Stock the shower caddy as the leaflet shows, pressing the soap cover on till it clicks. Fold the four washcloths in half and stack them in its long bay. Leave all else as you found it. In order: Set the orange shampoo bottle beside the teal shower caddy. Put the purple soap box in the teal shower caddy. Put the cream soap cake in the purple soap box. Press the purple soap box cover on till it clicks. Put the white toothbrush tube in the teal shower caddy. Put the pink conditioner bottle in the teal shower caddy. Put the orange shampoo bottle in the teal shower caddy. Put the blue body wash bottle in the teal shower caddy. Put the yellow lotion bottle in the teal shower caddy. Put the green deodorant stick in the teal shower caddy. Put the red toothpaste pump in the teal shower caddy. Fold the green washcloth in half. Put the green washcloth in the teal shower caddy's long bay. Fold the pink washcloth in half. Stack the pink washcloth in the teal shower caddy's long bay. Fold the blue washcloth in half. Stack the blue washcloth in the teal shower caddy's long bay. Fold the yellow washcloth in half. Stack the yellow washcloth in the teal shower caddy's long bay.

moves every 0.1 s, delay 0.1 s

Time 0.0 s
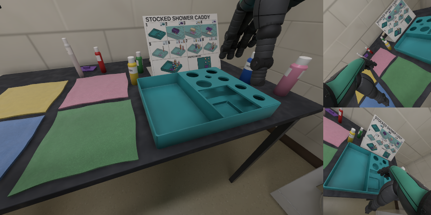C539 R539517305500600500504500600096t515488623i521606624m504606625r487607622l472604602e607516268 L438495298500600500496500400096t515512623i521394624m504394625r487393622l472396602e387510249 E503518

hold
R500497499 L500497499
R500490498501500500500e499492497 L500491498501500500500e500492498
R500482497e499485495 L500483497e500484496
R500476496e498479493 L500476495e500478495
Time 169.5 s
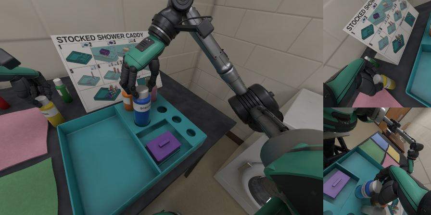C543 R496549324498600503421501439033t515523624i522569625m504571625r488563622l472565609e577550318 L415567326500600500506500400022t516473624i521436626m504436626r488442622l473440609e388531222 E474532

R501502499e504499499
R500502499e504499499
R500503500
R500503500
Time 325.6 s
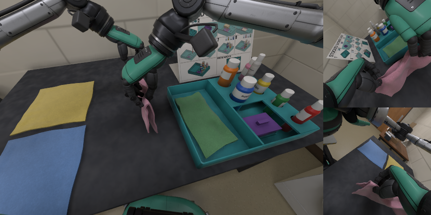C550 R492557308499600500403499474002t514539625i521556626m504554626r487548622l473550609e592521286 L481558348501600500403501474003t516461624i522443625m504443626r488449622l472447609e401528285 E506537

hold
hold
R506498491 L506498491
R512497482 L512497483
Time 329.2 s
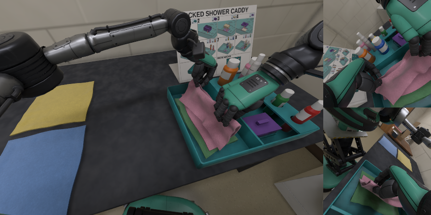C550 R549569299500600500403500474002t514539625i521556626m504554626r487548622l473550609e628531249 L538569340500600500403500474003t516461624i522443625m504443626r488449622l472447609e436527303 E506537

R485495495 L483494495e483497496
R486496495e497495506 L483496495e483499496
R486497496 L484496496
R488498497 L486496496
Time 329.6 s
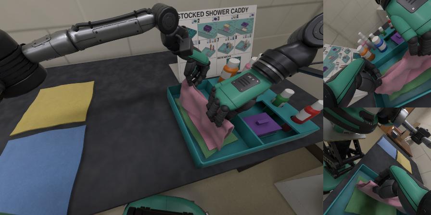C550 R543567297500600500403500474002t514539625i521556626m504554626r487548622l473550609e627529252 L530566338500600500403500474003t516461624i522443625m504443626r488449622l472447609e429526301 E506537

R489499497 L489498497
R491499497 L491499497
R493499498 L492499498
hold
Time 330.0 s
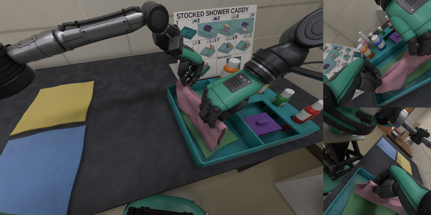C550 R539567296500600500403500474002t514539625i521556626m504554626r487548622l473550609e625529254 L526566337500600500403500474003t516461624i522443625m504443626r488449622l472447609e425526300 E506537

L498500500
hold
hold
hold
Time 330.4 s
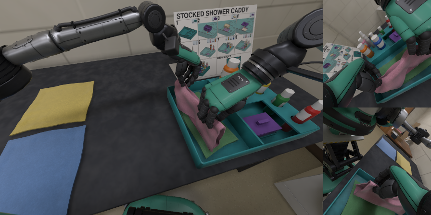C550 R538567296500600500403500474002t514539625i521556626m504554626r487548622l473550609e625529254 L525566337500600500403500474003t516461624i522443625m504443626r488449622l472447609e424527300 E506537

hold
hold
hold
R501505499 L506501501
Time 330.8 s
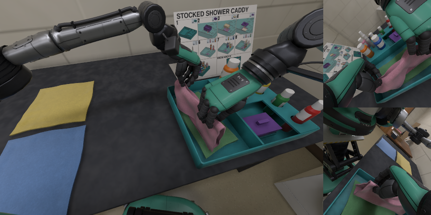C550 R538567296500600500403500474002t514539625i521556626m504554626r487548622l473550609e625529254 L525566337500600500403500474003t516461624i522443625m504443626r488449622l472447609e424527300 E506537

R501511500 L513502502
R503515500 L517505504
R506514501 L518506505
R508512502 L517508504
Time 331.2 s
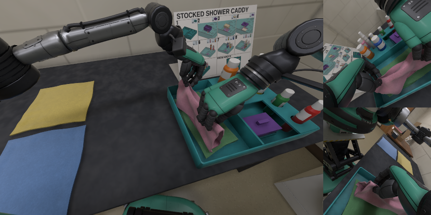C550 R539572296500600500403500474002t514539625i521556626m504554626r487548622l473550609e626531253 L530567338500600500403500474003t516461624i522443625m504443626r488449622l472447609e430527302 E506537

R509511502 L516510504
R511511502 L514512504e513502503
R512511503 L514513504
R513511503 L514513503
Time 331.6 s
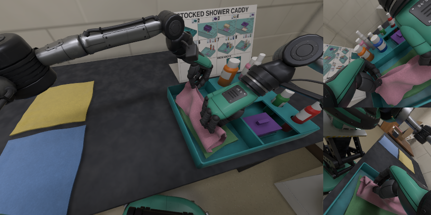C550 R543576297500600500403500474002t514539625i521556626m504554626r487548622l473550609e627533250 L537572340500600500403500474003t516461624i522443625m504443626r488449622l472447609e437529303 E506537

R513512503 L513514503
R514512503 L511515503
R514511503 L511516502
R513510503 L509516503
